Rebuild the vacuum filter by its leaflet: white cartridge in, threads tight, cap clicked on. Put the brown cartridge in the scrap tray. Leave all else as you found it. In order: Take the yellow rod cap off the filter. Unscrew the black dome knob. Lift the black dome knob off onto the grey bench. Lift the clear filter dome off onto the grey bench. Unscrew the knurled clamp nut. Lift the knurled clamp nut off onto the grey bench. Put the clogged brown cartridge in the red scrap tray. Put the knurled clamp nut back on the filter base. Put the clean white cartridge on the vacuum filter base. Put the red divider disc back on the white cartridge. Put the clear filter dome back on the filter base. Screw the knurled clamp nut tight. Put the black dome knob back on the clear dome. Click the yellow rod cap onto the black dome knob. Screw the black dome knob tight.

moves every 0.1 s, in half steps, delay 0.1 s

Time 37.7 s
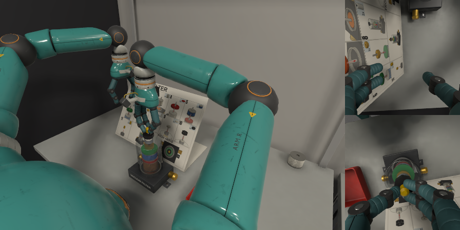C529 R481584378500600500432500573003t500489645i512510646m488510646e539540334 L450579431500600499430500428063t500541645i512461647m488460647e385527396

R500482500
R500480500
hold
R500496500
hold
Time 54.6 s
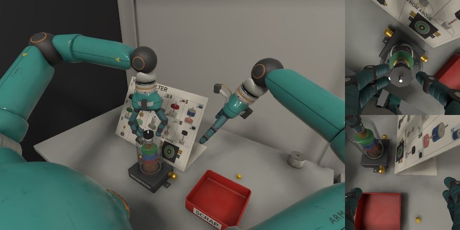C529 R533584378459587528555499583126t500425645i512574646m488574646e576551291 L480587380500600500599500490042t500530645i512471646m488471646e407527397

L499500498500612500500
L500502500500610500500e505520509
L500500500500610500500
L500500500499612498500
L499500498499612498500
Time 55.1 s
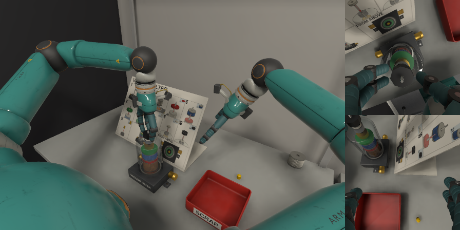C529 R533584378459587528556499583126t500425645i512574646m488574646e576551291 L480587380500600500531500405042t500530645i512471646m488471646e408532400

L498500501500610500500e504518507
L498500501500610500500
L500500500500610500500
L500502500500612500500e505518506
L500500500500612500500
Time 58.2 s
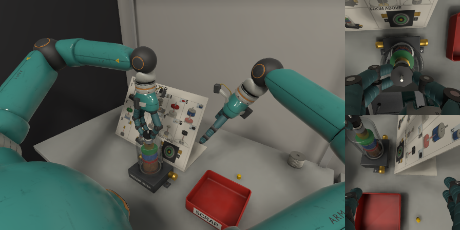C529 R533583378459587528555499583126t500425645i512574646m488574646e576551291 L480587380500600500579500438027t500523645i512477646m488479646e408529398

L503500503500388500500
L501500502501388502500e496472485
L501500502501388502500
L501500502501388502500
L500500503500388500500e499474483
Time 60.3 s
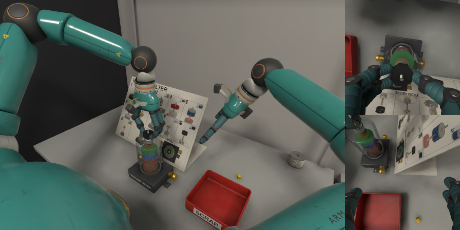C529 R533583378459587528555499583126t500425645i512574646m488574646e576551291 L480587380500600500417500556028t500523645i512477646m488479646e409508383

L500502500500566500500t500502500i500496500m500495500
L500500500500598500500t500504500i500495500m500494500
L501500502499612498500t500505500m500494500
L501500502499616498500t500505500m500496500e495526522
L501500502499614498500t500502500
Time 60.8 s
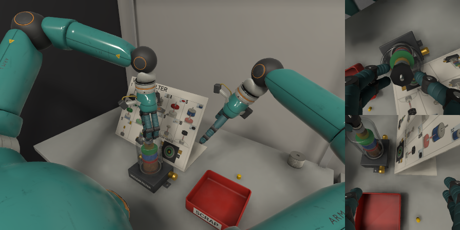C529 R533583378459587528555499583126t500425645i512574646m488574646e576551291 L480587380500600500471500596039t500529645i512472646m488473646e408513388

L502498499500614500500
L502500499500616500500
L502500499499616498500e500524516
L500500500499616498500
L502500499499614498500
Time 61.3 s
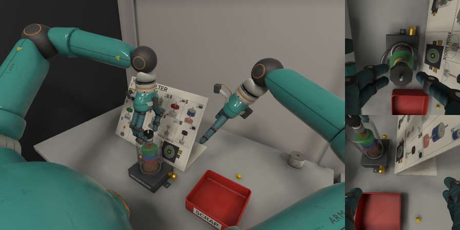C529 R533583378459587528556499583126t500425645i512574646m488574646e576551291 L480587380500600500563500578043t500531645i512471646m488470646e407520393

L500500500500614500500e503526516
L500500500500616500500
L500500497499614498500e501518510
L500502497499614498500
L500500500500616500500
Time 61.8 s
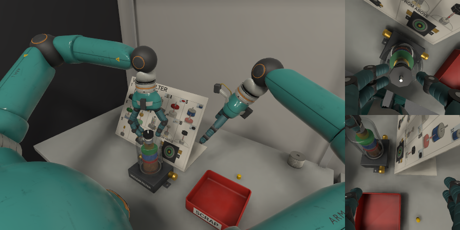C529 R533584378459587528556499583126t500425645i512574646m488574646e576551291 L480587380500600499596500471043t500531645i512470646m488470646e407527397

L500500500500616500500
L499500498499614498500e502520509
L499500498499614498500
L497500500500616500500
L500498500500616500500e505520509
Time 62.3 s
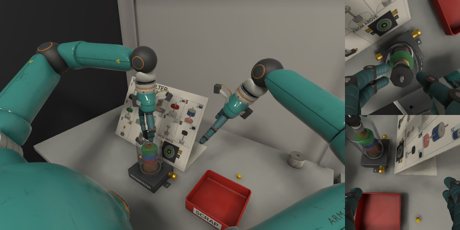C529 R533584378459587528555499583126t500425645i512574646m488574646e576551291 L480587380500600499520499402043t500531645i512471646m488470646e408534400

L498500501499614498500
L498500501499608498500
L500504500500566500500e504514505
L500500500500524500500
hold
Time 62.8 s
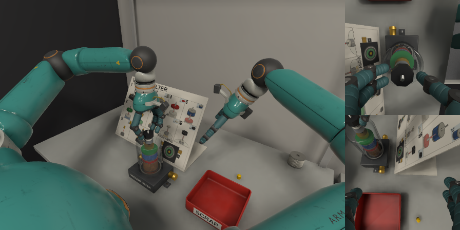C529 R533584378459587528556499583126t500425645i512574646m488574646e576551291 L480587380500600500433500426043t500531645i512471646m488470646e409539402

L500502500
Lt500496500i500504500m500503500
Lt500495500m500504500
Li500504500
L500500500500498500500t500495500i500504500m500504500
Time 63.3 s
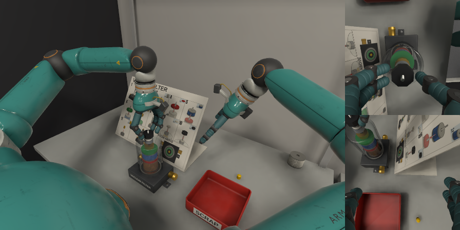C529 R533584378459587528555499583126t500425645i512574646m488574646e576551291 L480587380500600499432499427038t500528645i512473646m488472646e409539402

Lt500495500i500504500m500504500
L500500500500498500500t500501500i500504500
L500500500500494500500t500501500i500504501m500504501
L500500500500488500500t500499499i500499500m500499500
L500500500500474500500t500490498i500505499m500505499
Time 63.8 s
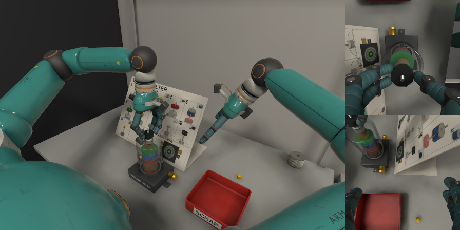C529 R533583378459587528555499583126t500425645i512574646m488574646e576551291 L480587380500600499433499425032t500526646i512477647m488476646e409539402

L500500500501440502500t500482494i500511496m500511496
L500500500501404502500t500480493i500514495m500514495e496476493
L503500500500388500500i500515495m500514496
L503498500500384500500i500515495
L501498502500384500500t500480492i500516494m500515495e497476490
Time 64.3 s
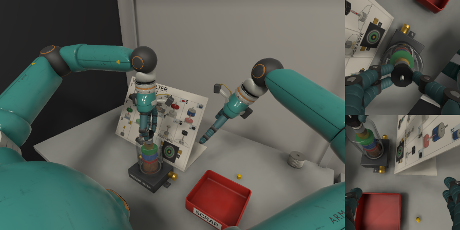C529 R533583377459587528555499583126t500425645i512574646m488574646e576551291 L480587380500600499492499400028t500523645i512478646m488478646e409535401

L501500502501384502500t500479492i500517494
L503500500501384502500
L503498500500384500500e494472487
L501498502500384500500
L501500502501384502500
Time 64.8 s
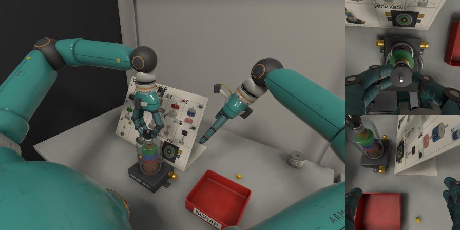C529 R533584378459587528555499583126t500425645i512574646m488574646e576551291 L480587380500600499585499447027t500522645i512478646m488478646e408529398

L501500502501384502500
L500500500501384502500e499470483
L500500500501384502500
L500500500501384502500
L500500500500384500500
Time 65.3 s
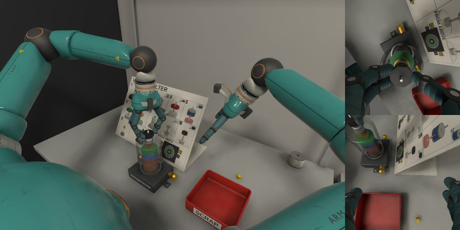C529 R533583378459587528555499583126t500425645i512574646m488574646e576551291 L480587380500600500587500550027t500522645i512478646m488478646e407522394

L500500500500384500500e503470479
L502500499501384502500
L502500499501382502500
L502500499500384500500
L502500499500384500500
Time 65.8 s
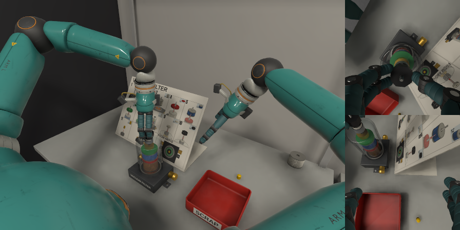C529 R533583378459587528555499583126t500425645i512574646m488574646e576551291 L479587380500600501496499600027t500522645i512478646m488478646e407515389

L502500499501386502500e508470472
L503500500501392502500
L503500500500432500500
L501500502500476500500
hold
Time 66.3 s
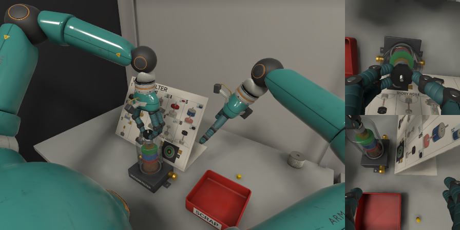C529 R533583377459587528555499583126t500425645i512574646m488574646e576551291 L479587380500600501417499556027t500522645i512478646m488478646e408508383

hold
Lt500485495i500513496m500512497
L501500502500506500500t500495498i500505499m500504499
L501500502500518500500t500501500i500499500m500499500
L501502502499534498500t500502500i500498500m500498500
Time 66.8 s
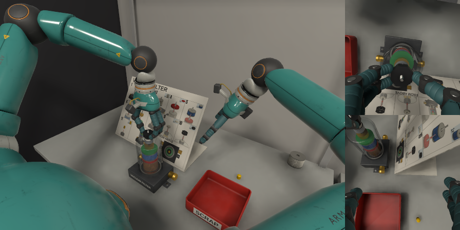C529 R533583377459587528555499583126t500425645i512574646m488574646e576551291 L479587380499600501417499557029t500523645i512477646m488477646e408508383

L501502502499566498500t500503500i500497500m500497500
L501500502500596500500t500503500i500496500m500496500e498522520
L501500502500610500500t500505500i500495500m500494500
L502500499499614498500m500496500
L502500499499612498500e498526520
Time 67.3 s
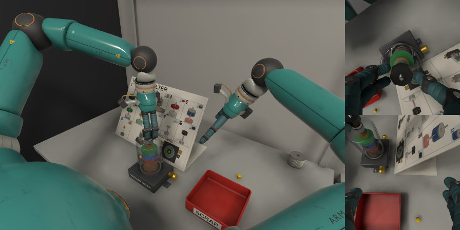C529 R533583378459587528556499583126t500425645i512574646m488574646e576551291 L480587380500600501480499598039t500529645i512472647m488472646e407513388

L500500500500612500500
L500500500500612500500
L502500499500612500500e501524517
L502500499500612500500
L502500499499612498500
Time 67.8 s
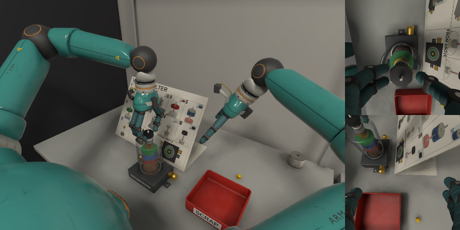C529 R533583378459587528555499583126t500425645i512574646m488574646e576551291 L480587380500600501575499566042t500530645i512471647m488471646e407520393

L500502500499614498500e500526516
L500500500500612500500
L500500500500612500500
L499500498500612500500e502522512
L500500500499612498500
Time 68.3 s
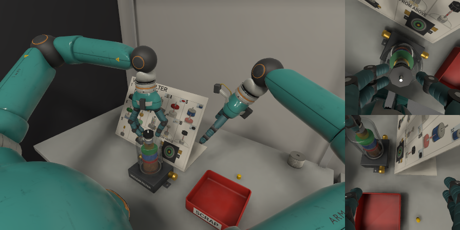C529 R533583378459587528556499583126t500425645i512574646m488574646e576551291 L480587380500600500594500467042t500530645i512471647m488471646e408527397

L499500498499614498500e501520510
L499502498500614500500
L500500500500612500500
L500500500500610500500e506520508
L500500500499612498500
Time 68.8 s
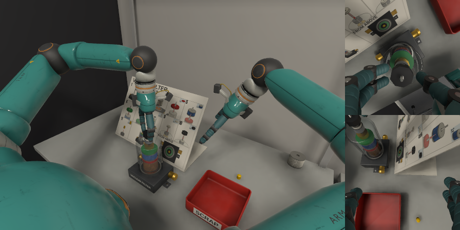C529 R533584378459587528556499583126t500425645i512574646m488574646e576550291 L480587380500600500517500402042t500530645i512471647m488471646e408534400

L499500498499612498500
L498500501500612500500e505518506
L498500501500612500500
L500500500500612500500
L500500500500612500500e504522507
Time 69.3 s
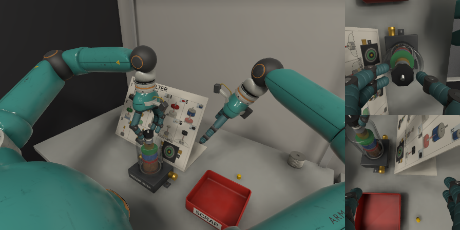C529 R533583377459587528555499583126t500425645i512574646m488574646e576551291 L480587380500600500423500436042t500530645i512471647m488471646e409539402

L500500503500604500500
L501500502500566500500
L500500500500524500500
hold
hold
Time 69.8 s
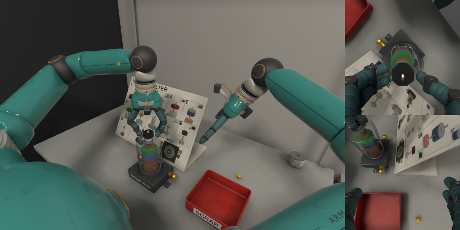C529 R533583378459587528555499583126t500425645i512574646m488574646e576551291 L480587380499600500400499492042t500530645i512471647m488471646e411543403

Lt500496500i500504500m500503500
L500500500500498500500t500495500i500505500m500504500
hold
L500500500500498500500t500495500i500505500m500504500
L500500500500496500500t500495500i500505500m500504500
L500500500500494500500t500501500i500505500m500504500
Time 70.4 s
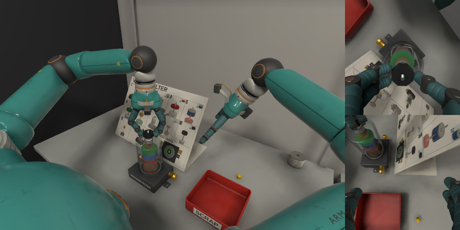C529 R533583378459587528556499583126t500425645i512574646m488574646e576551291 L479587380499600500400499490033t500525645i512476647m488475646e411543403

L500500500500488500500t500501500i500499500m500504501
L500500500500476500500i500499500m500504501e496492498
L500500500500440500500m500505500
L499500498500404500500t500494499i500505499m500503499e495480494
L502500499500388500500t500487496i500511497m500507497
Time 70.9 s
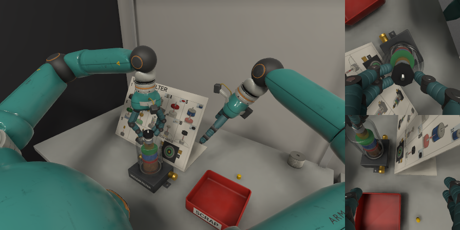C529 R533583378459587528555499583126t500425645i512574646m488574646e576551291 L479587380499600500410500457032t500527646i512476647m488479647e410542403

L502500499500384500500t500485495i500512496m500509496e495472491
L502500499500384500500t500488496i500508498m500507497
L503498497500384500500t500487496i500509498m500508497
L504498499500384500500t500485495i500510497m500510497
L504498499500384500500t500483494i500512496m500512496e497476490
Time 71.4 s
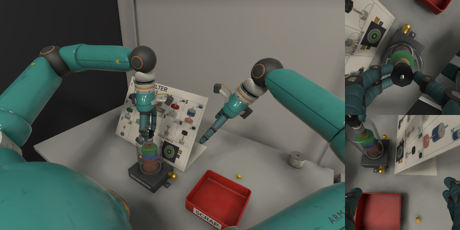C529 R533583378459587528555499583126t500425645i512574646m488574646e576551291 L479587380500600500495500400029t500525645i512479646m488479646e408536401

L503498500500384500500t500481493i500514495m500514495
L504498502501384502500t500479492i500516495m500516494
L504498502501384502500e500472487
L504498502500384500500
L503500503500384500500
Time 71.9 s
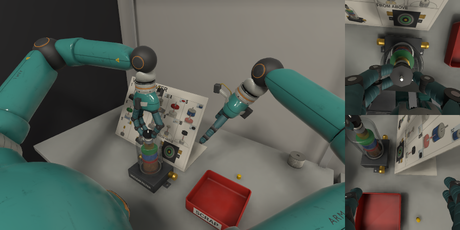C529 R533583377459587528555499583126t500425645i512574646m488574646e576551291 L480587380500600500586500449028t500524645i512478646m488479646e408530398

L503500503500384500500e498474486
L503498503501384502500
L503498503501384502500
L500500503503384500500
L500500503503384500500e497470481
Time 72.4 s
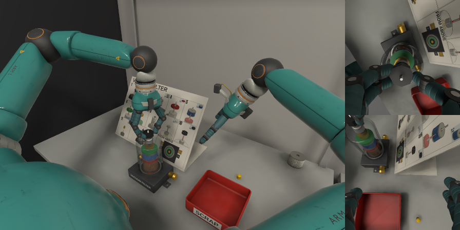C529 R533583377459587528555499583126t500425645i512574646m488574646e576551291 L480587380500600500585500552027t500523645i512478646m488479646e407523395

L500498503500384500500
L500496503500384500500
L498494501501384502500e502470477
L498494501501392502500
L500494500500432500500
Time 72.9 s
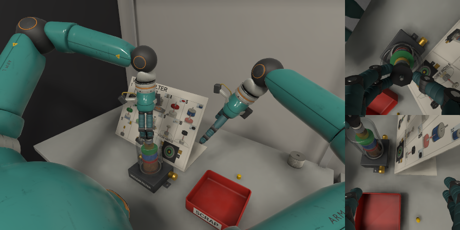C529 R533584378459587528555499583126t500425645i512574646m488574646e576551291 L480587380500600501494499600027t500523645i512478647m488479646e407516390

L500494500500476500500
L498498501500496500500t500483494i500515495m500514495
Lt500487496i500512496m500511497
R497500500 L500498500t500488496
R487500500 L500486500m500510497
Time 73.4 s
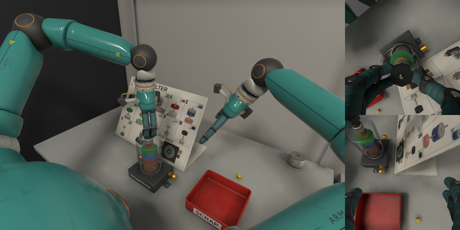C529 R533583378459587528556499583126t500425645i512574646m488574646e576551291 L480586380500600500474500597028t500524645i512478647m488479646e407513388

R472500501 L500474500t500488496i500511497
R445500500 L497464503500498500500m500509497
R419500500 L488462508500494500500t500489497i500510497
R396500501 L468480524500486500500
R385500501e476484546 L447506540500478500500e447502503
